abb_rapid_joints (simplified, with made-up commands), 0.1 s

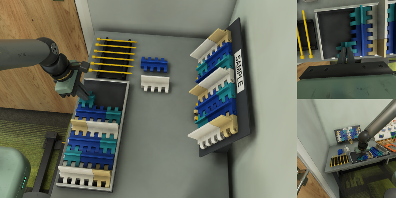R joints -43 18 25 117 -38 44 93, 305 390 872, 34 0 -94, 1 -100 0, 5. Torso joints 400. Base. Camera 570 -123 1695, -5 53 -84, 99 10 0
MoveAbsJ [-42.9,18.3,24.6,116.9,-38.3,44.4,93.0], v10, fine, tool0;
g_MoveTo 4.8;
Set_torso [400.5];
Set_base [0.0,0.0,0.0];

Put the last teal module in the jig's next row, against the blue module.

MoveAbsJ [-41.9,19.0,25.8,117.3,-39.7,44.0,94.4], v50, fine, tool0;
g_MoveTo 0.0;
Set_base [0.0,0.2,0.0];
